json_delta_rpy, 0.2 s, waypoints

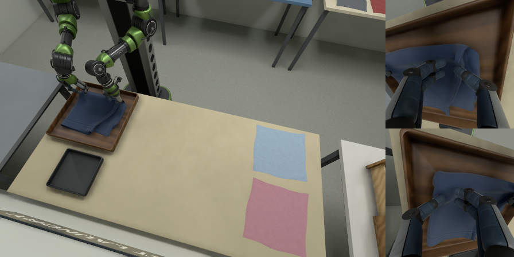R 404 -90 71, -6 23 -97, -24 94 24, 15, tips 0 -17 145, 12 16 146, -12 15 146. L 405 106 71, -6 -23 -97, 25 94 -24, 15, tips 0 17 145, 12 -16 146, -12 -16 147. Base. Camera 957 682 1016, -46 -9 -88, -25 97 3

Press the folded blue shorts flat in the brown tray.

{"right": {"position": {"x": 0.8, "y": 0.0, "z": -19.2}, "grip": 0.14, "thumb": {"thumb_x": 0.0, "thumb_y": -1.6, "thumb_z": 0.4}, "index": {"index_x": 0.0, "index_y": 0.9, "index_z": 0.3}, "middle": {"middle_x": 0.0, "middle_y": 1.1, "middle_z": 0.4}}, "left": {"position": {"x": -0.1, "y": 0.3, "z": -19.0}, "rotation": {"roll": 0.0, "pitch": -0.1, "yaw": 0.0}, "grip": 0.14, "thumb": {"thumb_x": 0.0, "thumb_y": 1.6, "thumb_z": 0.5}, "index": {"index_x": 0.0, "index_y": -0.9, "index_z": 0.3}, "middle": {"middle_x": 0.0, "middle_y": -1.1, "middle_z": 0.4}}, "base": {"forward": 0.0, "left": 0.2, "turn_left": 0.0}}
